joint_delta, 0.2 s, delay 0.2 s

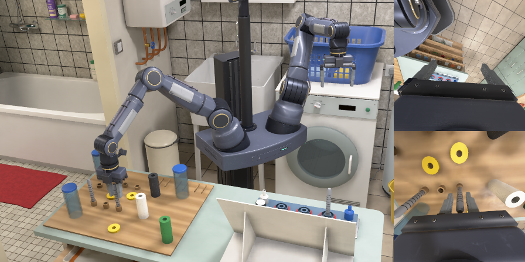R joints 109 34 38 78 -28 57 -17, 102 -706 90, 0 0 -100, 76 64 0, 31. L joints -32 -31 -16 116 -24 88 -19, 247 279 353, 17 -11 -98, 56 83 0, 110. Torso joints 588. Base. Camera 1595 -1024 1125, -80 37 -47, 46 89 -8

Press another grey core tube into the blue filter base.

R500500500500500500500477 B500500500
